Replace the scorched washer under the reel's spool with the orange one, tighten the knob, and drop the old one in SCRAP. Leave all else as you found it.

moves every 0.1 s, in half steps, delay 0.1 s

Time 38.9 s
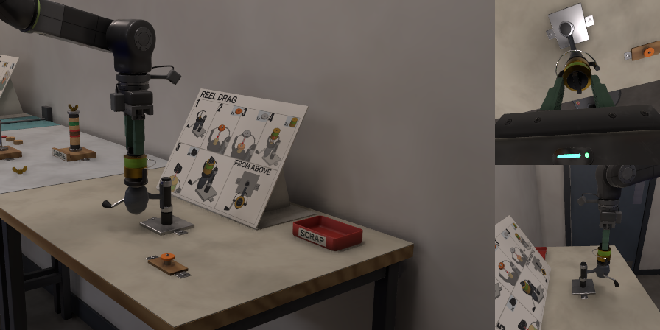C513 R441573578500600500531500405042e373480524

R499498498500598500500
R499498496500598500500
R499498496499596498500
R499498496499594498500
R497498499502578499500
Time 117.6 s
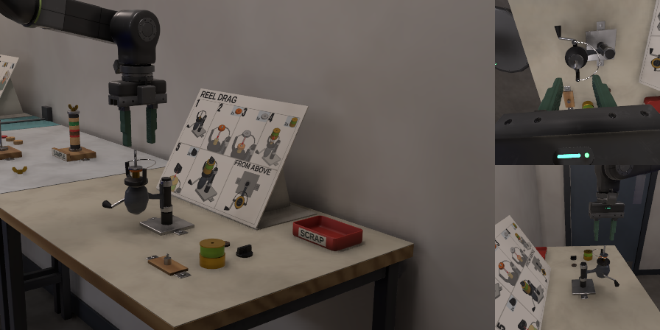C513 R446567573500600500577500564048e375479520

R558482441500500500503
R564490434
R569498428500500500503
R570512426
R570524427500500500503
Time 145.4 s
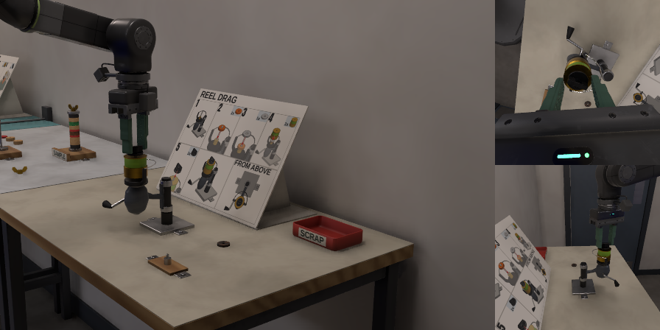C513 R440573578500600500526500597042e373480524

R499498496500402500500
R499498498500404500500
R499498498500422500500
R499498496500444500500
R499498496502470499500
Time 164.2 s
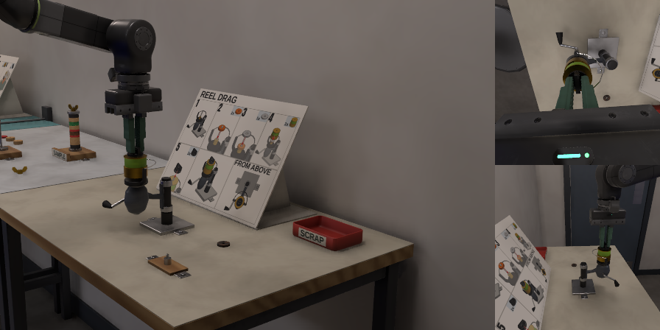C513 R441573578500600500580500560012e373480524

R497498499500598500500
R497498499500600500500
R497498499500600500500
R497498499500598500500
R497498499500598500500
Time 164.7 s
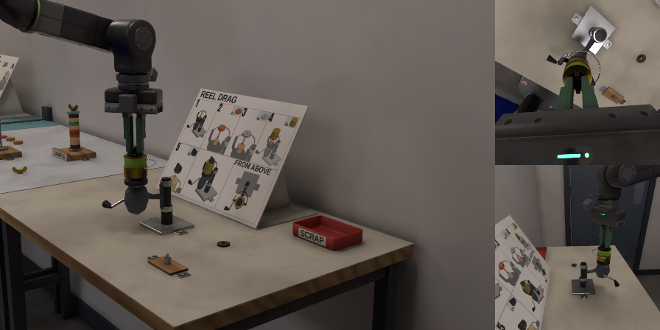C513 R441573578500600500594500465012e373480524

R499498498500598500500
R499498498500598500500
R499500498500598500500
R497500499500598500500
R497500499500598500500
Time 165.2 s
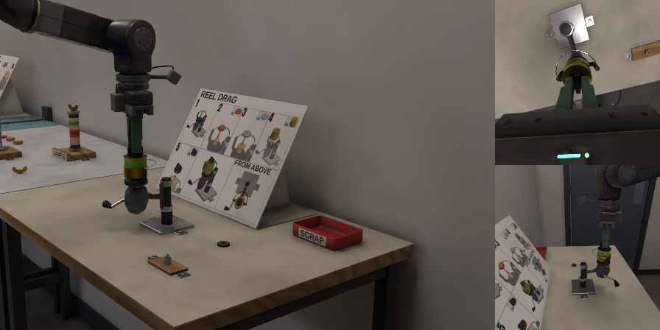C513 R441573578500600500531500405012e373480524

R497500499500598500500
R497500499500598500500
R497500499500598500500
R497500499500594500500
R497500499500578500500
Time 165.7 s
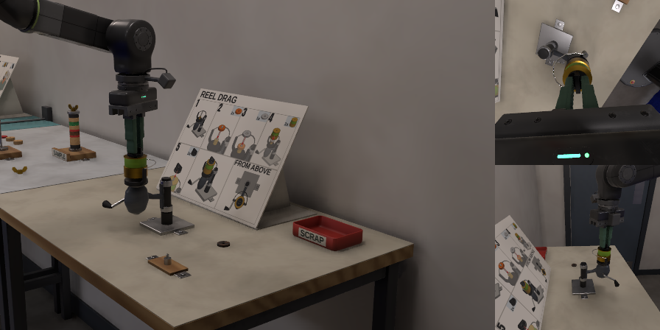C513 R441573578500600500444500417012e373480524

R499498498500556500500
R499498498500530500500
hold
hold
hold
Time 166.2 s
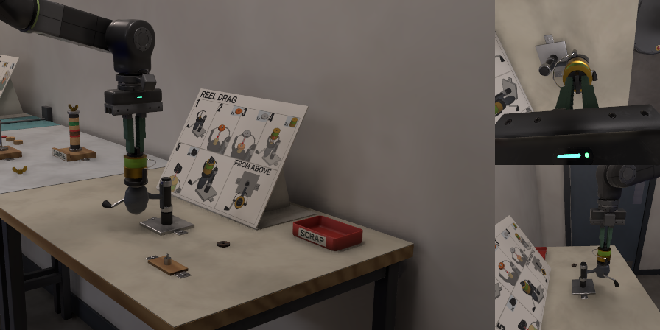C513 R440573578500600500419500441012e373480524

R497500497500500500530
hold
hold
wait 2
R499498498
R501498497500496500500
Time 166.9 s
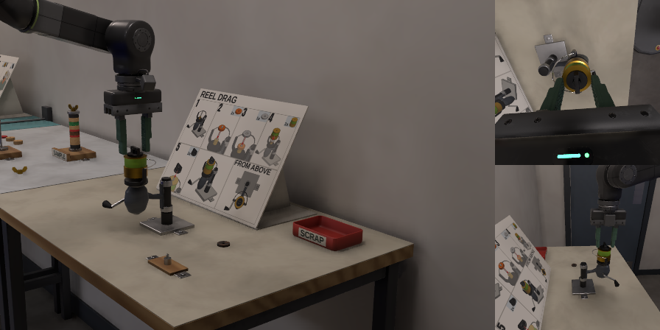C513 R440574578500600500419500441042e373480524

R499498498500480500500
R499498498500460500500
R499498498500434500500
R499498496500412500500
R499498496500404500500
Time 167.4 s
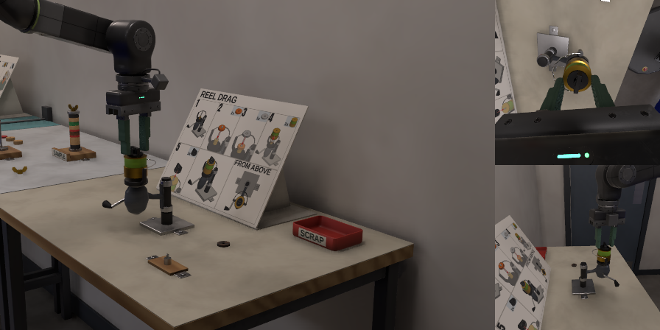C513 R441574578500600500454500411042e373480524

R499498498500402500500
R499498498500402500500
R499498498500402500500
R499498496500402500500
R499498496500402500500
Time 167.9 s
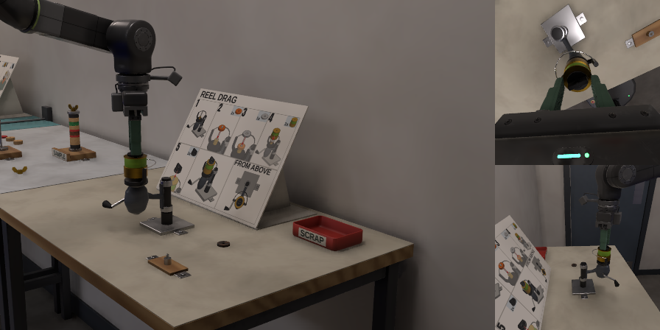C513 R441573578500600500542500409042e373480524

R499498498500402500500
R499498498500402500500
R497498499500402500500
R497498497500404500500
R499498496500404500500
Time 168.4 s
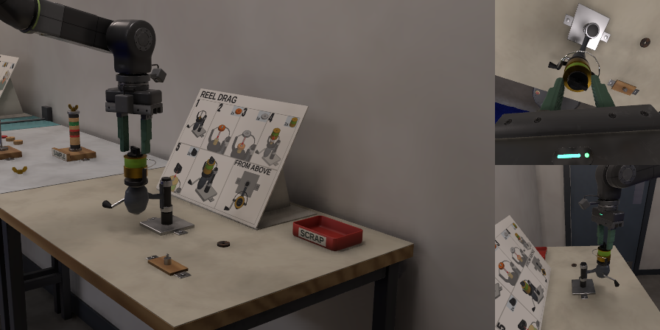C513 R441573578500600500597500477042e373480524

R499498496500402500500
R499498498500402500500
R499498498502402499500
R499498498502402499500
R499498496500402500500
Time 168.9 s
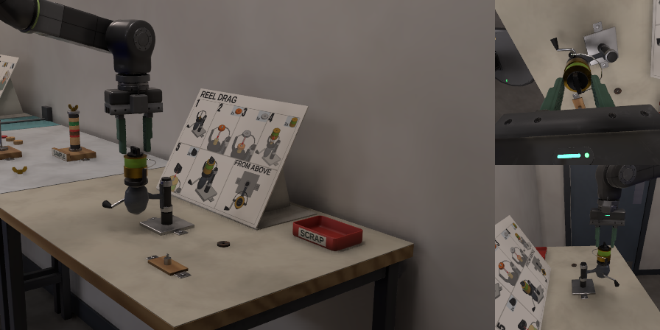C513 R441573578500600501578499562042e373480524

R499498496500402500500
R499498498500402500500
R499498498500402500500
R499498496500402500500
R499498496500404500500
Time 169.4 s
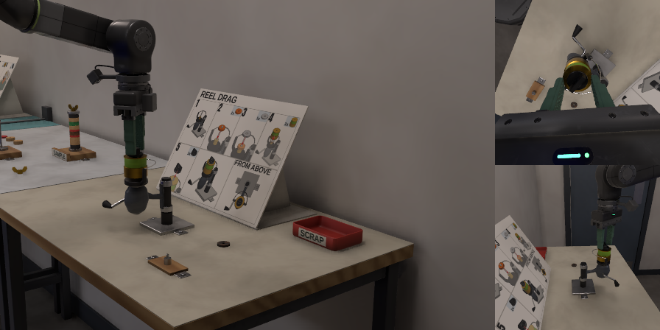C513 R440573578500600500499500600042e373480524

R499498496500406500500
R497500499500422500500
R499500498502444499500
R499498498502470499500
R499496496500490500500
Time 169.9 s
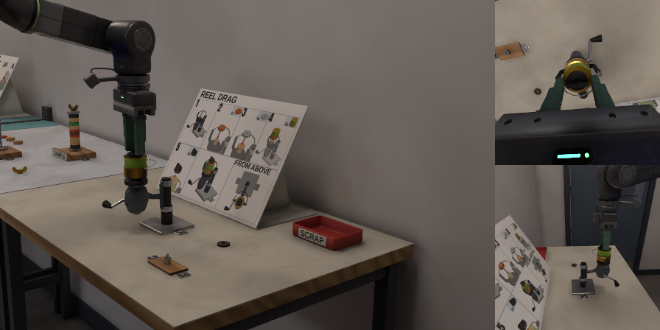C513 R440574578500600500442500581042e373480524

hold
hold
R499498498500500500460
R499498498500500500460
R499500498500500500460
R499500496500500500462
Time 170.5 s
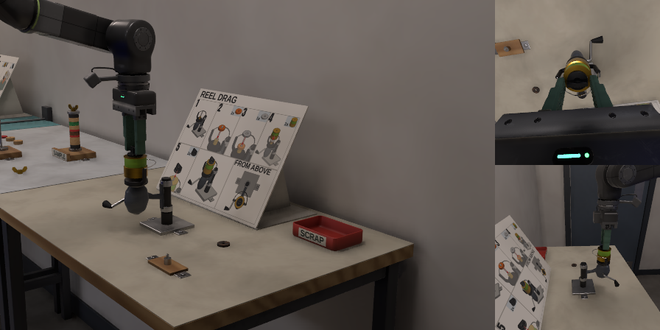C513 R440573578500600500441500581031e373480524

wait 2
R499500498500504500500
R499498498502520499500
R499498498502542499500
R499500498500568500500
R499500498500588500500
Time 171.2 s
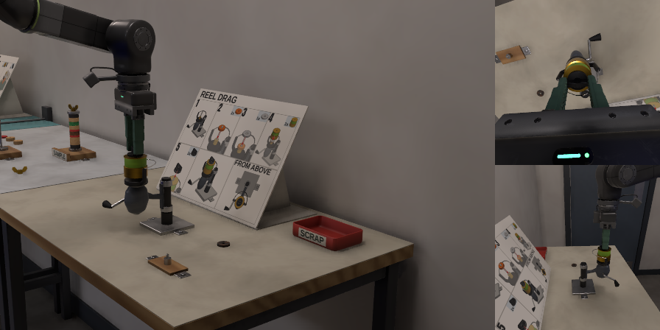C513 R440573578500600500460500592031e373480524

R499500498502596499500
R499500498502598499500
R499500498500598500500
R499500498500598500500
R497500497500598500500
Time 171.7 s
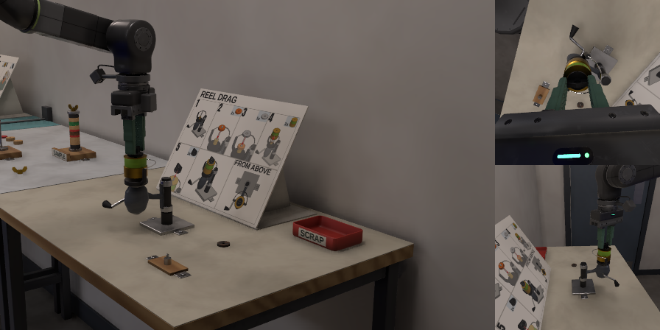C513 R441573578500600500546500589031e374480524

R497500497500598500500
R497500497500598500500
R499500496500598500500
R499500496500598500500
R499500496500596500500
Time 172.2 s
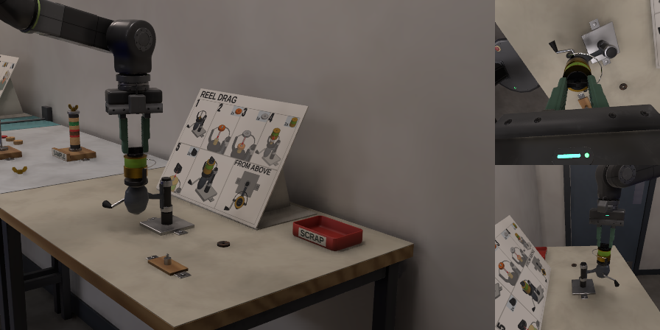C513 R441573578500600500598500519031e373480524

R499500496500596500500
R499500496500598500500
R499500496500598500500
R497500497500598500500
R497500497500598500500
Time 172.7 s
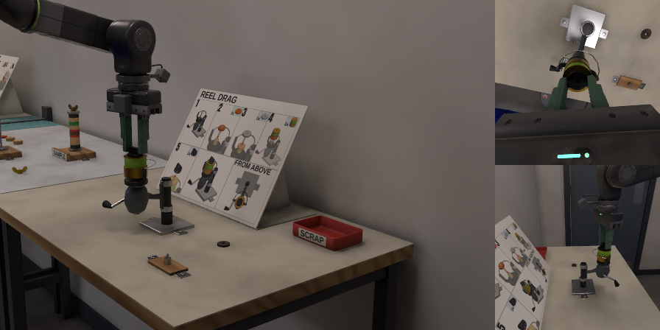C513 R441573578500600500576500435031e373480524

R497500497500598500500
R497500497500598500500
R497500497498598501500
R497500497498598501500
R497500497500598500500
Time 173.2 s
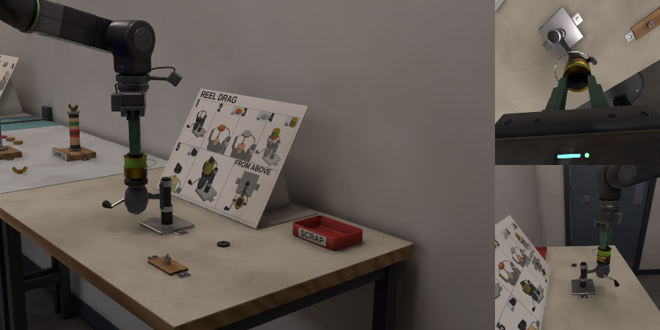C513 R441573578500600500495500400031e373480524

R497500497500598500500
R497500499498594501500
R497500499500578500500
R499500498500556500500
R499500496500530500500
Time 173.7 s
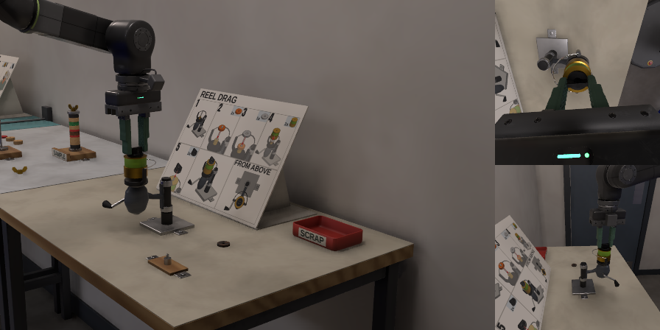C513 R441574578500600500424500434031e373480524

hold
hold
hold
R497500499500500500514
R497500499500500500511
hold
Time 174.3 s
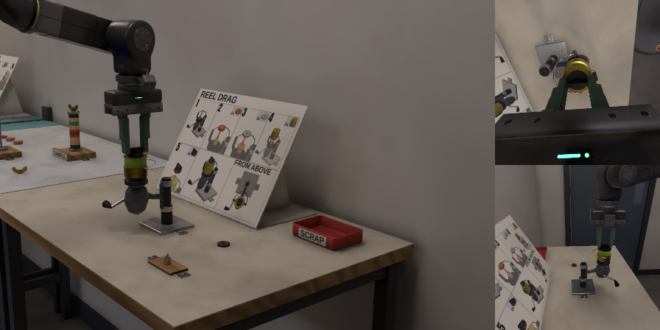C513 R441574578500600500419500442031e373480524

hold
hold
hold
R499498496500496500500
R499498496500480500500
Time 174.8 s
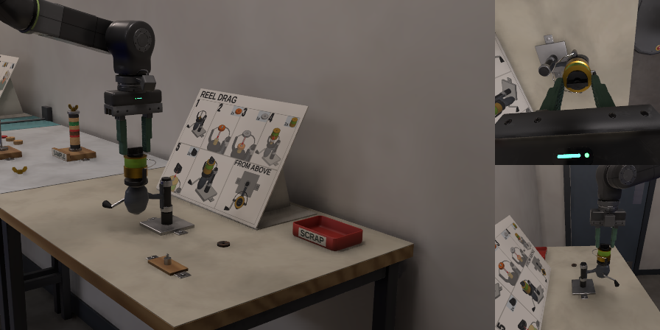C513 R440574578500600500420500440042e373480524

R499498498500458500500
R499498498500432500500
R499498498500414500500
R499498496500404500500
R499498496500402500500
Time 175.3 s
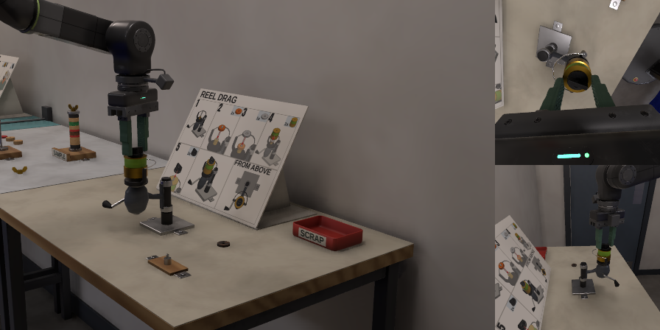C513 R441574578500600500471500404042e373480524

R499498498500402500500
R499498498500402500500
R499498498500402500500
R499498496500402500500
R499498496500402500500
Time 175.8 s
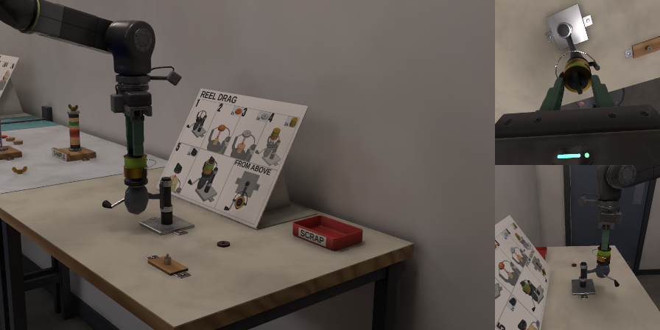C513 R441574578500600500558500418042e373480524

R499498496500404500500
R499498498500404500500
R499498498500402500500
R499498496500402500500
R499498496500402500500
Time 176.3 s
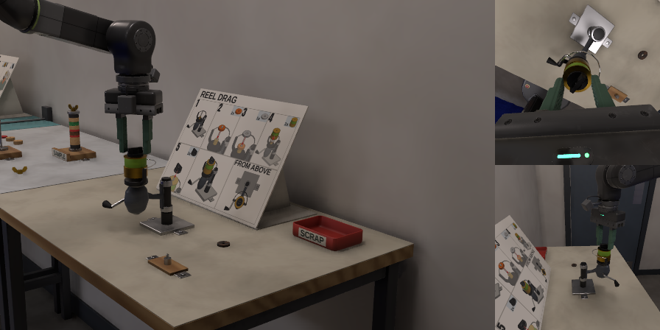C513 R441574578500600500600500495042e373480524

R499498498500402500500
R497498499500402500500
R497498499500402500500
R499498496500402500500
R499498498502402499500
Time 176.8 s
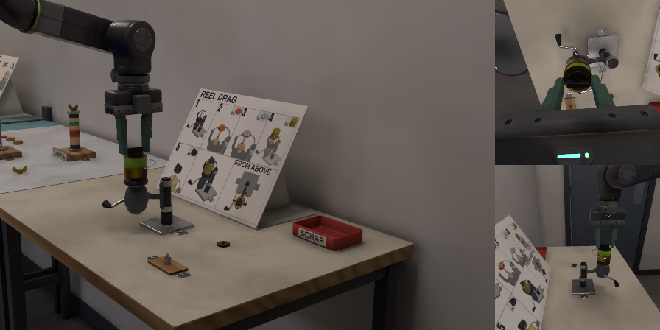C513 R441574578500600500565500576042e373480524

R499500498502402499500
R499498496500402500500
R499498496500404500500
R499498498500404500500
R499498498500406500500
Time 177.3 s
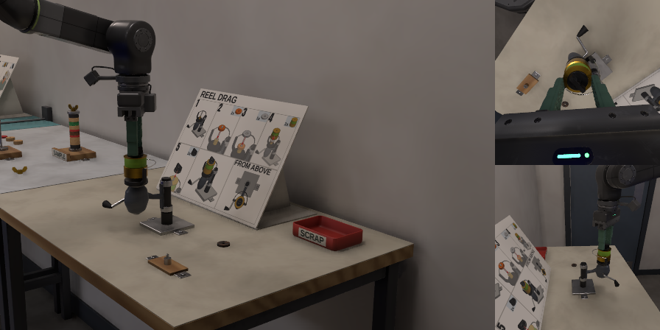C513 R440574578500600500481500598042e373480524

R499498498500422500500
R499498496502444499500
R499498496502470499500
R499498496500490500500
hold
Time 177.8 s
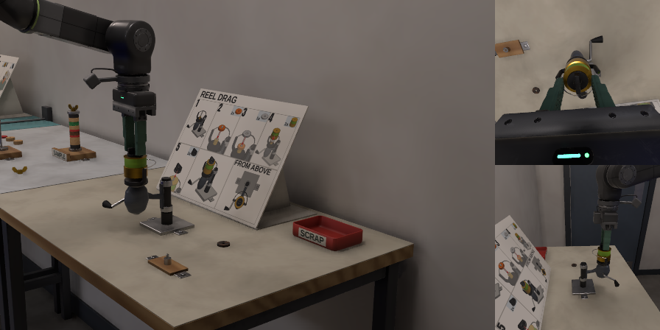C513 R440574578500600500441500581042e373480524

hold
R497498499500500500460
R497498499500500500460
R499498498500500500460
R499498496500500500462
R499498496
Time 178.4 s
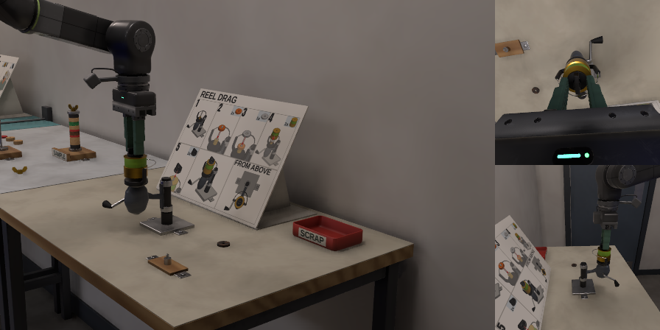C513 R440574578500600500441500581012e373480524

hold
R499498498502510499500
R497498499502526499500
R497498499500546500500
R497498499500566500500
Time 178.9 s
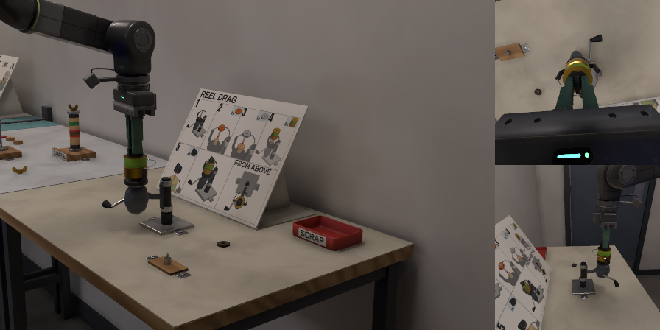C513 R440574578500600500452500588012e373480524

R497498499500578500500
R499498498500582500500
R499500498500582500500
R499500498500582500500
R499500498500572500500
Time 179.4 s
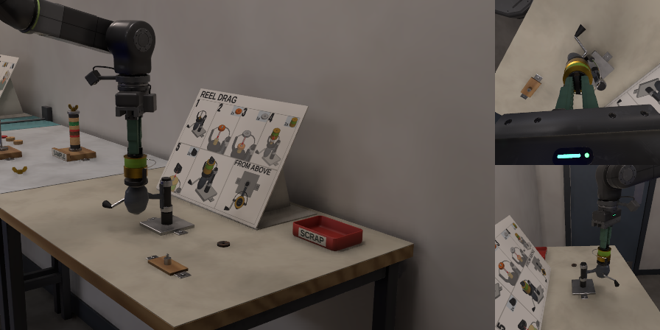C513 R440574578500600500522500597012e373480524

R499500498500556500500
R499500498500536500500
R499500498500516500500
hold
hold
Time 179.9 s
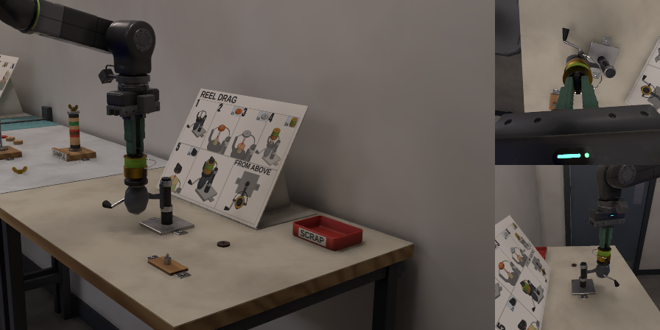C513 R441574578500600500556500583012e374480524

R499500498500514500500
R499500498500530500500
R499500498500546500500
R499500498500556500500
R499500496500552500500
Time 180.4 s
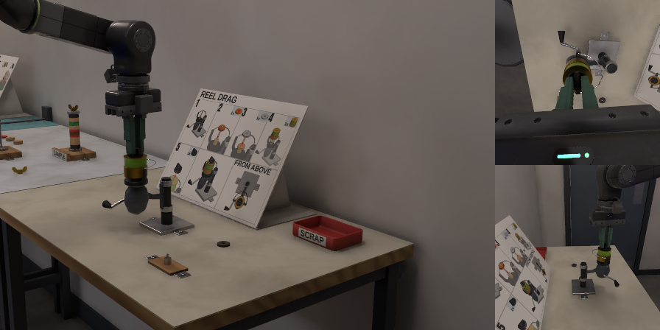C513 R441574578500600500575500566012e374481524

R499500496500538500500
R499500496500520500500
hold
hold
R499500498500512500500
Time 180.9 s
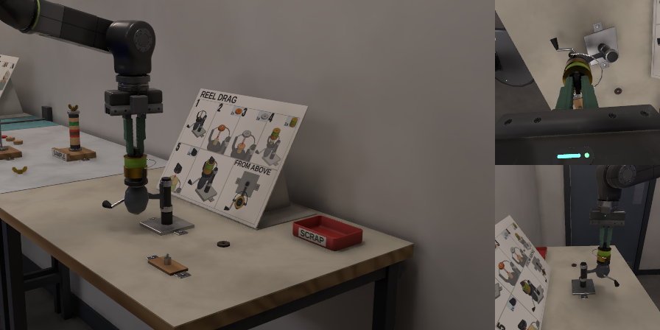C513 R441574578500600500588500547012e374480524

R499500498500526500500
R499500498500540500500
R499500498500550500500
R499500498500546500500
R499500498500534500500
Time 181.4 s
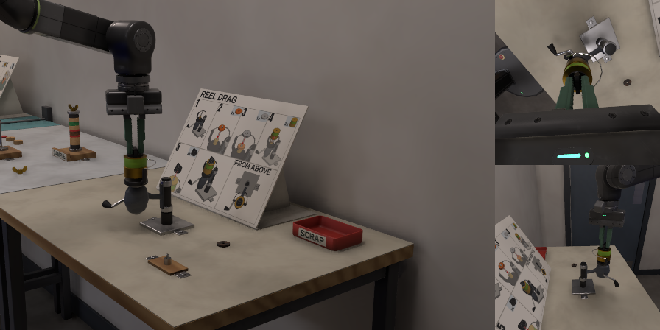C513 R441574578500600500599500517012e374481524

R499500498500520500500
hold
hold
R499500496500508500500
R499500496500518500500
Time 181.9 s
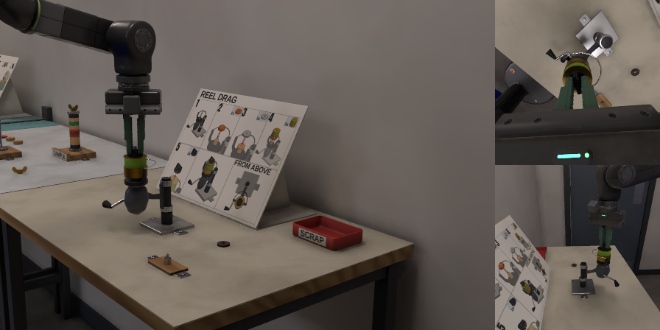C513 R441574578500600500600500505012e374481524

R499500496500522500500
R499500498500520500500
R499500498500514500500
hold
hold
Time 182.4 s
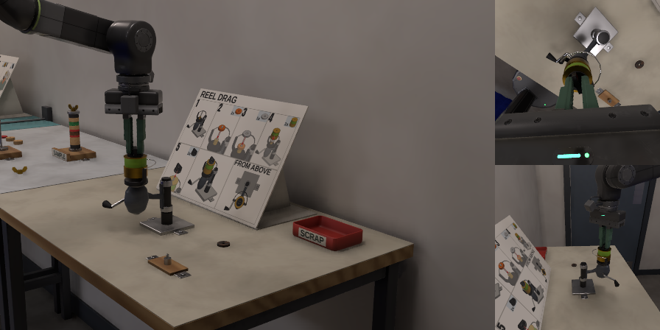C513 R441574578500600500600500491012e374481524

R499500498502504499525
hold
hold
hold
hold
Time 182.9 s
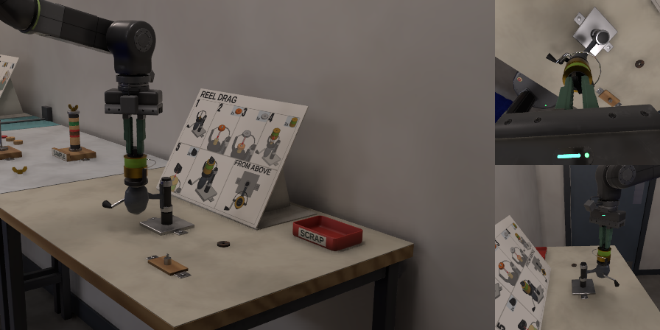C513 R441574578500600500600500490033e374481524

hold
R497494497
R497488497
R499482496
R499472496
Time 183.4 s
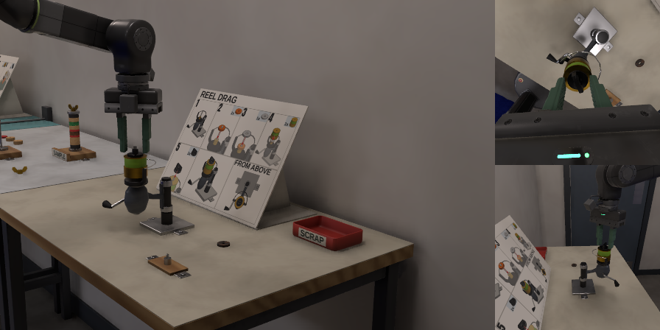C513 R441572578500600500599500489037e373480524

R499466496
R497476497
hold
hold
hold
R514490492500508500500
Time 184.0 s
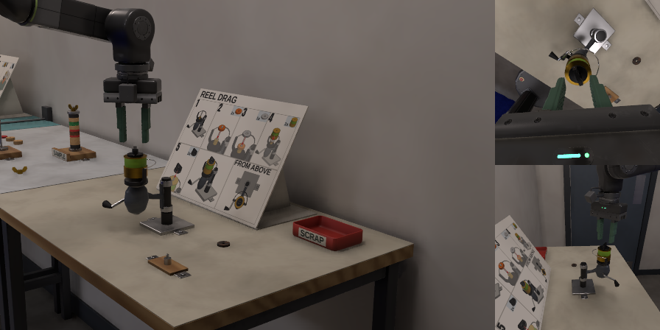C513 R441568578500600500599500489037e372479523

R529482487500516500500
R546482480500520500500
R558484477500520500500
R568488476500522500500
R575496473500524500500
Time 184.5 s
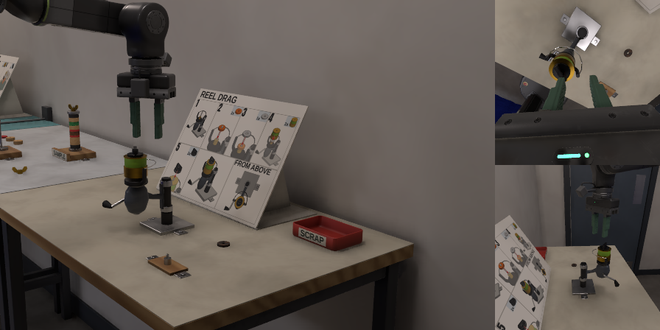C513 R452564574500600500597500474037e380483523

R582508468499526498500
R584520467499526498500
R583538470500526500500
R577554472500526500500
R566570476502526499500
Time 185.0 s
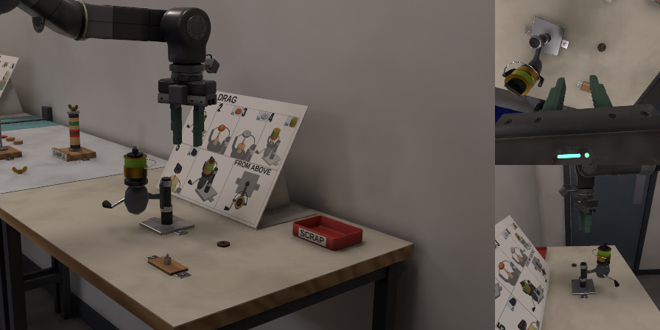C513 R474570567500600500588500452037e395495524

R554580479501528497500
R540586482499528498500
R531588486499526498500
R522586491502524499500
R512582493502524499500
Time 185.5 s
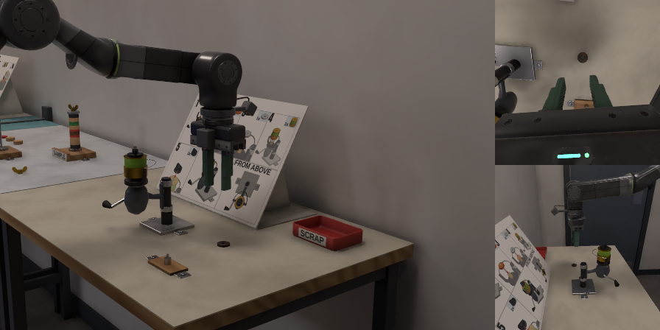C513 R486593563500600500573500432037e406508526

R507574495500524500500
R505564496499522498500
R503554497499520498500
R499544496500518500500
R499536498
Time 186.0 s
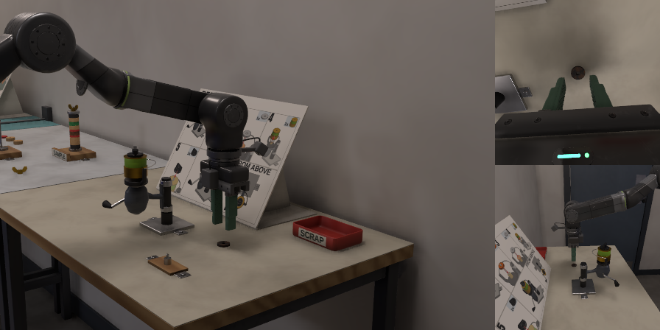C513 R488611562500600499558499418037e410516528

R499528498
R499516498
hold
hold
R497502499
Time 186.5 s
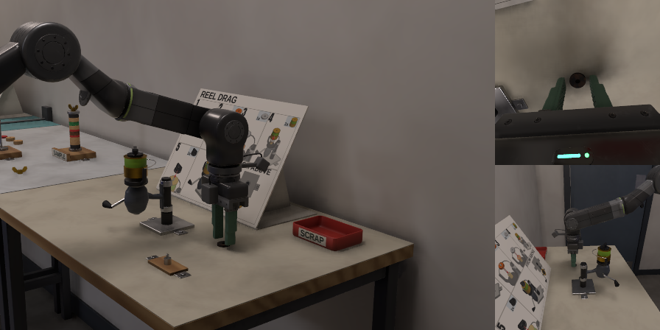C513 R488616562500600500556500417037e411518529

R497508499
R497508499
R499506496
hold
hold
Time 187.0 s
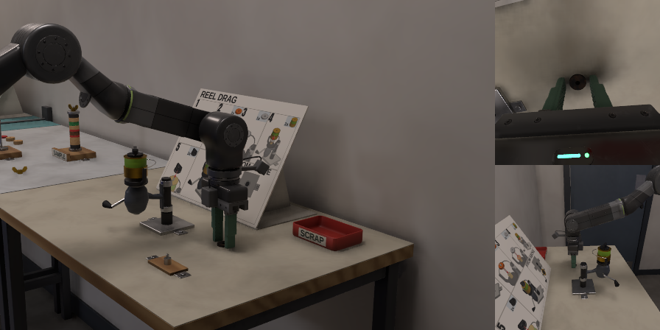C513 R488618562500600500556500417037e411519529

R497498499500502500496
hold
hold
hold
hold
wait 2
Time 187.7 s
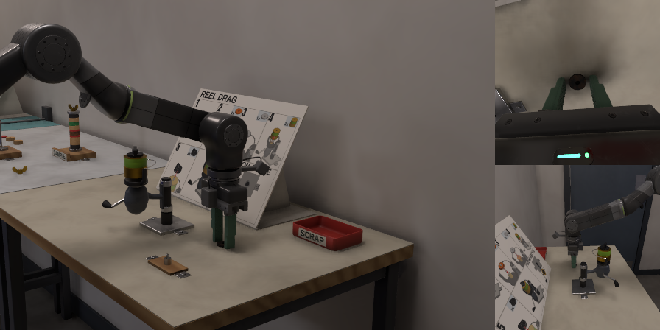C513 R488618562500600499555500417033e411519529

R499498498502500499496
hold
R499498498500500500496
hold
R497498499500500500496
